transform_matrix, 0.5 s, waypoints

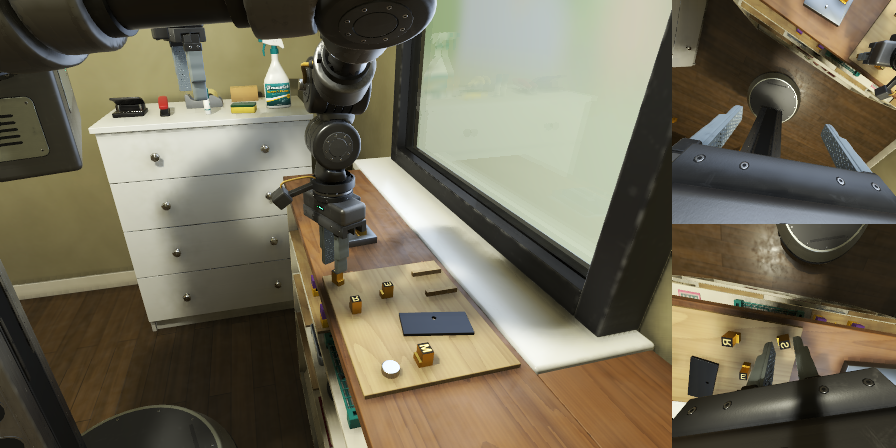R 457 -269 55, 0 0 -100, -11 99 0, 26. L 315 -35 323, 0 0 -100, 0 -100 0, 110. Camera 172 -784 424, 44 78 -45, 87 -50 -2
right matrix: -0.994 -0.111 -0.001 0.457 -0.111 0.994 -0.003 -0.269 0.001 -0.003 -1.000 0.055; gripper: 0.026
left matrix: 1.000 0.001 0.000 0.315 0.001 -1.000 0.000 -0.035 0.000 0.000 -1.000 0.323; gripper: 0.110

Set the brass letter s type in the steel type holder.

right matrix: -0.993 -0.120 0.000 0.457 -0.120 0.993 -0.002 -0.270 0.000 -0.001 -1.000 0.035
